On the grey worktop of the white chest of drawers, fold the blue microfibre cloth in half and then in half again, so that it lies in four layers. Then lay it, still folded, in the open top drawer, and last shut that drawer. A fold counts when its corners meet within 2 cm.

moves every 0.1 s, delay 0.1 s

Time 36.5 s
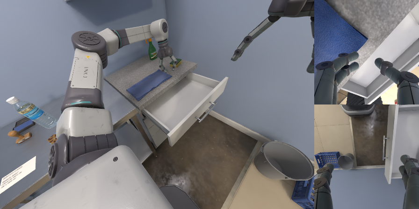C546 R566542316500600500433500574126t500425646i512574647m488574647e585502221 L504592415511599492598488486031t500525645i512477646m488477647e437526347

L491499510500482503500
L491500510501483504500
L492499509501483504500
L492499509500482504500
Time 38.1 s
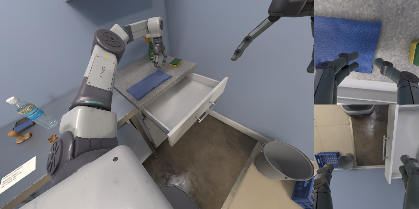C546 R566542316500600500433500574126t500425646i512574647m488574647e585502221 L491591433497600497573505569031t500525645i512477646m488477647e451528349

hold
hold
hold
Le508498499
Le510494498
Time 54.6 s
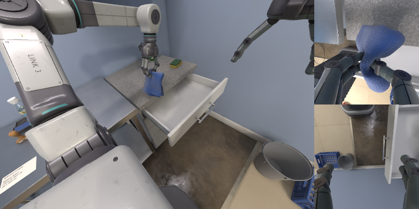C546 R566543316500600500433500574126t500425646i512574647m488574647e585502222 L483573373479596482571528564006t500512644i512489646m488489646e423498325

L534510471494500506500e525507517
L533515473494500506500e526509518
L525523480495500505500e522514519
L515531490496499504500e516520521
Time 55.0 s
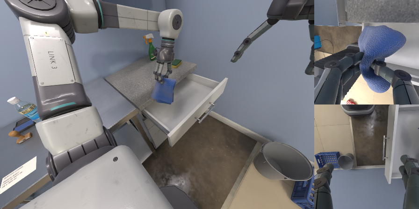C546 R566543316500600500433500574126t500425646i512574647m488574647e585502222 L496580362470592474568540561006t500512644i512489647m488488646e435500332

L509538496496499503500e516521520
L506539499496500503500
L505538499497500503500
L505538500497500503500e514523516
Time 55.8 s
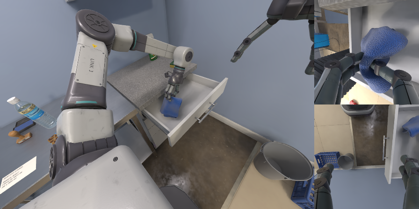C546 R566543316500600500433500574126t500425646i512574647m488574647e585502221 L502613363461585465563552557006t500512644i512489647m488488647e451517345

L513522509501500498500e509523510
L516520514502500498500e512521508
L519517517503500497500e519515505
L521514517503500497500e518512503
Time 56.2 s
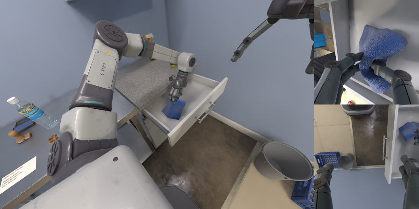C546 R566543316500600500433500574126t500425646i512574647m488574647e585502221 L508621369464587467565549558006t500512644i512489647m488488647e458524348

L522513518504500496500
L521515518504500495500
L520517517505500494500
L518518516507500493500
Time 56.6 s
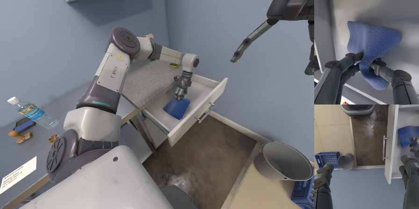C546 R566543316500600500433500574126t500425646i512574647m488574647e585502222 L518628378470591472568541561006t500512644i512489647m488488646e466530349

L517519515508500492500
L518520514508500491500
L517519513508500491500
L515516512508500492500
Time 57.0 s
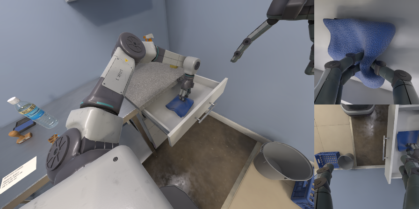C546 R566543316500600500433500574126t500425646i512574647m488574647e585502222 L526637385481597482572526565006t500512644i512489646m488489646e468534350

L511513510507500493500
L508508507505500495500
L504504503503500497500
L502502500
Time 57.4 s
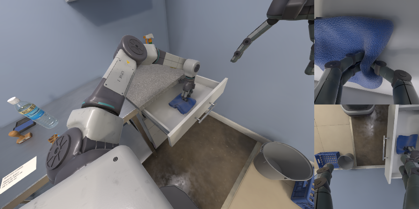C546 R566543316500600500433500574126t500425646i512574647m488574647e585502222 L530641389488599489573516566006t500513645i512490646m488489646e469536350

L500502499501500499500
hold
hold
hold
L498494497500500501500
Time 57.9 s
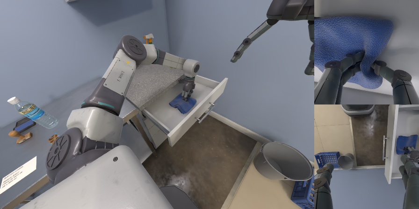C546 R566543316500600500433500574126t500425646i512574647m488574647e585502222 L530641389489599490574515566006t500513645i512490646m488489646e468536350

L496486495499500501500
L493477492498500502500
L491470490498500502500
L489467489498500502500
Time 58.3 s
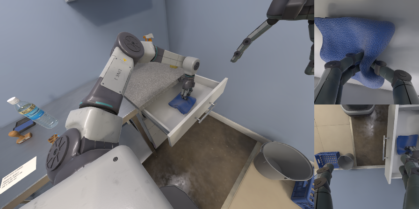C546 R566543316500600500433500574126t500425646i512574647m488574647e585502221 L528633386487598488573518566006t500513645i512490646m488489646e465530349

L487469487498500503500
L486471486498500503500e481488498
L486472486498500502500
L488477488498500502500
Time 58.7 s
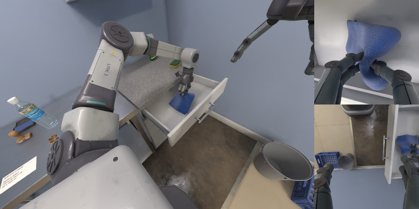C546 R566543316500600500433500574126t500425646i512574647m488574647e585502222 L522620382484598485573522565006t500513645i512490646m488489646e456523348

L491484491
L496492495
hold
hold
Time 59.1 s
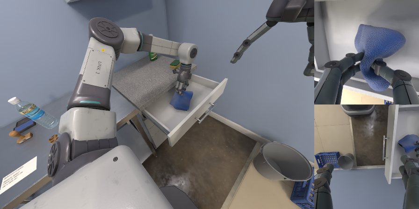C546 R566544317500600500433500574126t500425646i512574647m488574647e585502222 L520614379482597484572524565006t500513645i512490646m488489646e454521347

hold
hold
hold
hold
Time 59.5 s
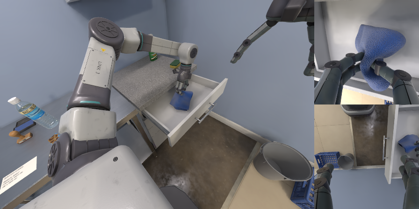C546 R566544317500600500433500574126t500425646i512574647m488574647e585502222 L520614379482597484572524565006t500512645i512490646m488489646e454521347

hold
L503503501500500501500
L508507505
L513512510500500500500
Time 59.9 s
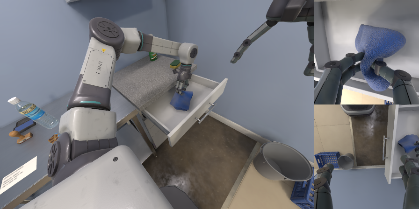C546 R566544317500600500433500574126t500425646i512574647m488574647e585502222 L521615380481597484572525565006t500512645i512490646m488489646e457522347

L516515514501500499500
L518515515502500497500
L518513515503500496500
L518513515504500497500
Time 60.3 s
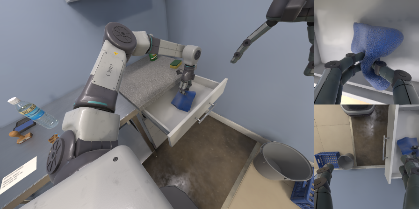C546 R566544317500600500433500574126t500425646i512574647m488574647e585502222 L528621386484597485573522565006t500513645i512490646m488489646e465528348

L518513514503500497500
L515510511503500497500
L510508508
L505504503501500498500
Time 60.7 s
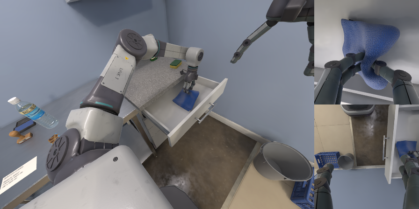C546 R566544316500600500433500574126t500425646i512574647m488574647e585502222 L535627392487599489573517566006t500513645i512490646m488489646e472533348

L501501500501500499500
hold
hold
L500500499
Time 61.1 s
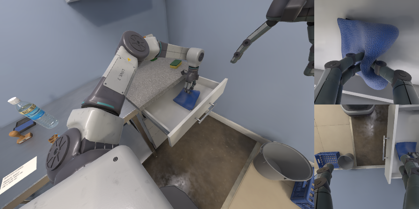C546 R566544316500600500433500574126t500425646i512574647m488574647e585502222 L536627393488599489573516566006t500513645i512490646m488489646e472533348

hold
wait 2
L502504500
L504509502
L506514505
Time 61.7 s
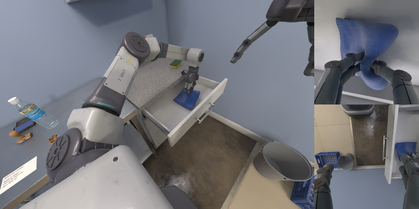C546 R566544317500600500433500574126t500425646i512574647m488574647e585502222 L537629394488599489573516566006t500513645i512490646m488489646e474535349

L508517506
L508519506501500499500e509523502
L507519505e505527503
L505517503501500499500e502524503
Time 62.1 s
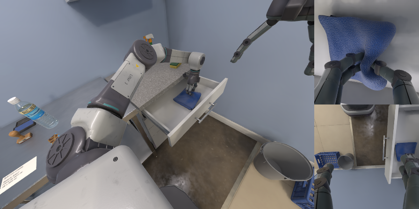C546 R566543316500600500433500574126t500425646i512574647m488574647e585502222 L540637397488599490573516566006t500513645i512490646m488489646e478543349

L503511502e501517501
L501506500
hold
hold
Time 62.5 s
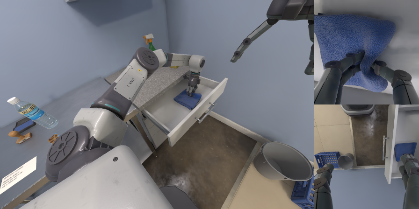C546 R566543316500600500433500574126t500425646i512574647m488574647e585502222 L541640398489599490573515566006t500513645i512490646m488489646e478547349

hold
L500500499i500519491m500519491
R500501497 Lt500485492i500510495m500510495
R502501495 L501499499t500505499i500492500m500493500
R503500495 Lt500518501i500480501m500481501
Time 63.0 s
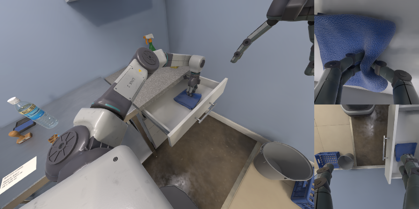C546 R566543316500600500433500574126t500425646i512574647m488574647e586502221 L541640398489599490573515566010t500514644i512488646m488487646e479547349

R502500496 L500500498t500520501i500479501m500479501
Lt500519501i500483500m500484500
L499500499t500507500i500493500m500493500
Lt500501500i500499500m500499500
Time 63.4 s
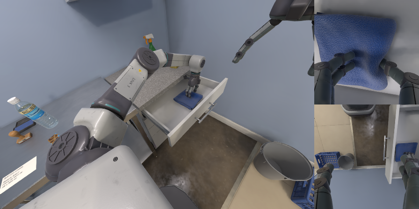C546 R567543315500600500433500574126t500425646i512574647m488574647e586502221 L541640398489599490573515566051t500535646i512467647m488467647e479547349

Lt500498500
hold
R500501497
R500501496
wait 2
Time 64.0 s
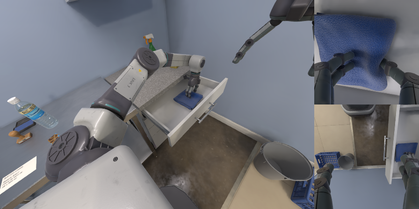C546 R567543315500600500433500574126t500425646i512574647m488574647e586502220 L541640398489599490573515566049t500534646i512468647m488468647e479547349

hold
R501501497 L500498499t500505500i500495500m500495500
R502501495 L500495499501500499500t500508500i500492500m500492500
R506501491 L500492498t500507500
R510500486 L500489498501500499500
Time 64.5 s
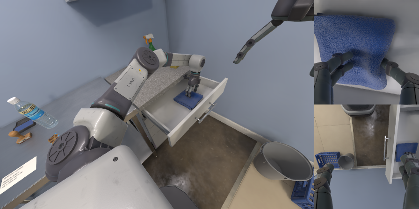C546 R568543314500600500433500574126t500425646i512574647m488574647e588502219 L541639398490599491574514566059t500539646i512463647m488463647e478546349

R517500479 L500487499501500499500t500501500
R524500472e514498480 L499484499502500498500
R530501465e517498473 L499475498502500498500
R534500460e519500468 L498467495502500498500
